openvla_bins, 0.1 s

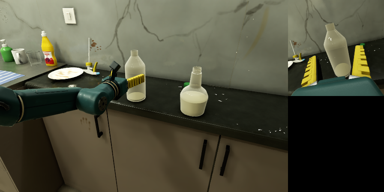R -59 -83 720, 38 -43 82, 92 16 -35, 92. Camera 391, -2 -89 -46

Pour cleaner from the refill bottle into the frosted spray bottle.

124 133 119 128 128 128 255
